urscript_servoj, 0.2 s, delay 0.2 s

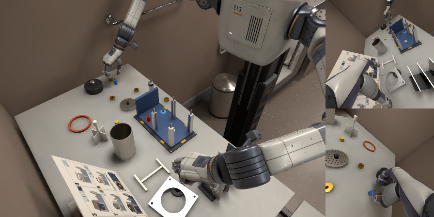R joints 2 96 -40 107 39 -17 60, 450 -505 946, 7 0 -100, 100 -5 7, 30, tips 15 24 124, 24 69 125, 6 69 125, -10 40 66, -21 39 59. L joints 78 40 -72 63 110 -76 -62, 646 227 1085, 0 0 -100, -17 99 0, 96, tips 15 12 123, 23 -106 124, 6 -106 125, -10 -41 66, -21 -39 60. Torso joints 808. Base. Camera 907 404 1678, -46 -53 -71, -73 68 -3
servoj([0.0370, 1.6771, -0.7021, 1.8597, 0.6746, -0.3009, 1.0389]) # right
rq_move(176) # right
set_thumb([0.015, 0.024, 0.124]) # right
set_index([0.024, 0.069, 0.125]) # right
set_middle([0.006, 0.069, 0.125]) # right
set_ring([-0.010, 0.040, 0.066]) # right
set_little([-0.021, 0.039, 0.059]) # right
servoj([1.3618, 0.7001, -1.2620, 1.1021, 1.9143, -1.3226, -1.0818]) # left
rq_move(0) # left
set_thumb([0.015, 0.012, 0.123]) # left
set_index([0.023, -0.106, 0.124]) # left
set_middle([0.006, -0.106, 0.125]) # left
set_ring([-0.010, -0.041, 0.066]) # left
set_little([-0.021, -0.039, 0.060]) # left
set_torso([0.808])
set_base([0.000, 0.000, 0.0000])

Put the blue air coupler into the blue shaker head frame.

servoj([0.0320, 1.6345, -0.7062, 1.8328, 0.6510, -0.3093, 1.0255]) # right
rq_move(177) # right
set_middle([0.006, 0.068, 0.125]) # right
servoj([1.3620, 0.6992, -1.2622, 1.1014, 1.9140, -1.3227, -1.0816]) # left
set_middle([0.005, -0.106, 0.125]) # left
